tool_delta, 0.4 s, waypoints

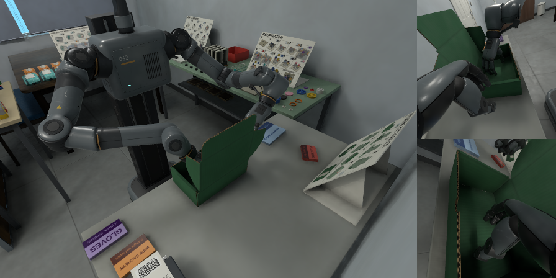R -38 637 571, -6 100 -2, 99 6 8, 68, tips 16 4 124, 27 87 125, 6 90 124, -16 89 121. L 125 532 703, -29 96 5, 48 10 87, 35, tips 17 -21 124, 26 -72 124, 6 -73 125, -15 -73 121. Base. Camera 1458, -2 62 78, 100 4 0

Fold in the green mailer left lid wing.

R499497514505501500503t500501500i500495501m500513501r500499500 L485515483512520474499t500501500i500499501m500499500r500500500
